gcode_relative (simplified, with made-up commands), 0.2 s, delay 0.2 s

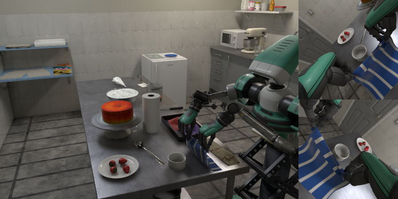R 558 -60 948, 1 0 -100, 93 36 1, 0, tips 14 37 125, 20 49 125, 4 50 125, -13 47 122, -27 49 109. L 558 111 980, 2 0 -100, -93 36 -2, 0, tips 15 -37 125, 21 -49 125, 3 -47 126, -12 -47 122, -28 -49 109. Base. Camera 1156 1021 1594, -32 -89 -34, -94 34 -1

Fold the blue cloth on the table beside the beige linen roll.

T1 G91 G1 X8.7 Y0.3 Z-8.7
T2 G91 G1 X8.7 Y0.1 Z-8.9
